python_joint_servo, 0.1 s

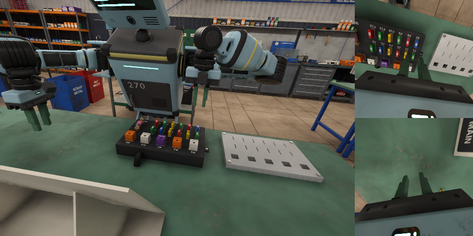R joints 120 39 -82 96 -88 99 -38, 534 -198 105, 0 0 -100, 99 10 0, 28. L joints 127 68 -72 132 -71 106 -113, 360 291 171, 0 0 -100, 0 100 0, 21. Torso joints 374. Base. Camera 905 290 371, -89 -12 -44, -16 98 6
right.servo_j([2.101, 0.678, -1.424, 1.681, -1.537, 1.730, -0.666])
right.gripper.move(0.028)
left.servo_j([2.210, 1.182, -1.257, 2.297, -1.236, 1.856, -1.973])
left.gripper.move(0.021)
torso.move(0.374)
base.move(0.000, 0.000, 0.000)

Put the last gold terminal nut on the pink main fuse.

right.servo_j([2.094, 0.695, -1.424, 1.607, -1.562, 1.723, -0.927])
left.gripper.move(0.020)
